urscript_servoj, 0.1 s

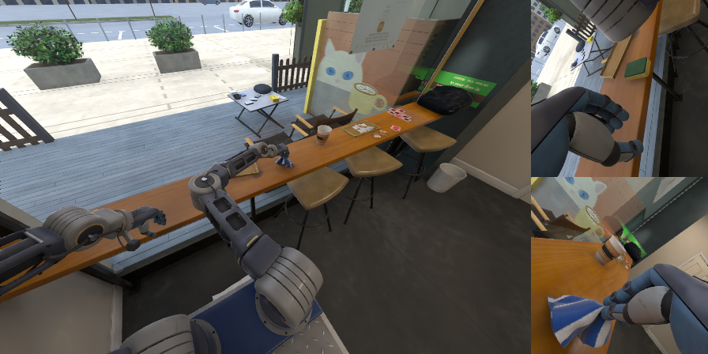R joints -20 89 -82 86 56 24 37, 760 -491 97, 8 -43 -90, 16 -89 44, 0, tips 13 34 106, 19 43 106, 3 40 106, -11 38 102. L joints 89 53 101 140 116 -32 -169, 540 132 197, 0 0 -100, -75 67 0, 28, tips 12 -19 104, 18 -60 105, 3 -59 105, -10 -60 102. Torso joints 621. Head -28 46. Camera 133 -38 714, 61 -33 -72, -48 -88 0
servoj([-0.3525, 1.5523, -1.4362, 1.5046, 0.9763, 0.4128, 0.6413]) # right
rq_move(255) # right
set_thumb([0.013, 0.034, 0.106]) # right
set_index([0.019, 0.043, 0.106]) # right
set_middle([0.003, 0.040, 0.106]) # right
set_ring([-0.011, 0.038, 0.102]) # right
servoj([1.5547, 0.9216, 1.7556, 2.4412, 2.0178, -0.5535, -2.9510]) # left
rq_move(167) # left
set_thumb([0.012, -0.019, 0.104]) # left
set_index([0.018, -0.060, 0.105]) # left
set_middle([0.003, -0.059, 0.105]) # left
set_ring([-0.010, -0.060, 0.102]) # left
set_torso([0.621])
set_head([-0.4969, 0.7973])

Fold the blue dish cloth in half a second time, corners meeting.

servoj([-0.3622, 1.5528, -1.4370, 1.5122, 0.9740, 0.4167, 0.6446]) # right
set_thumb([0.014, 0.050, 0.100]) # right
set_index([0.017, 0.033, 0.102]) # right
set_middle([0.004, 0.036, 0.104]) # right
set_ring([-0.011, 0.039, 0.102]) # right
rq_move(166) # left
set_middle([0.003, -0.060, 0.106]) # left
